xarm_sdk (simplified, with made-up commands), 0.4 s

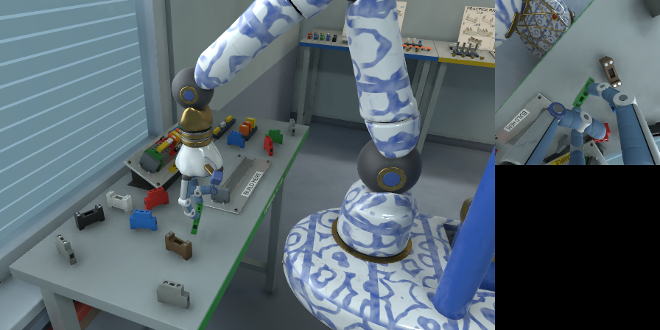R 410 43 85, -5 -1 -100, 98 19 -5, 39, tips 0 28 102, 24 12 149, -25 12 149. Base. Camera 185 648 551, 19 -85 -49, -97 -23 4
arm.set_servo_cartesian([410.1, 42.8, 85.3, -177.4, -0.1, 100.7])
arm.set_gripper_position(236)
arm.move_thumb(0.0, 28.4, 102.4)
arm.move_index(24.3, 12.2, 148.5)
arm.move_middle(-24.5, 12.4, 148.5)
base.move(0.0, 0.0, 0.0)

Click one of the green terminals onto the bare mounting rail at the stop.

arm.set_servo_cartesian([416.6, 35.7, 88.0, -159.5, -0.5, 118.8])
arm.set_gripper_position(148)
arm.move_thumb(0.0, 28.1, 102.7)
arm.move_index(18.8, 11.5, 147.1)
arm.move_middle(-18.8, 11.5, 147.2)
base.move(0.1, 0.2, 0.0)
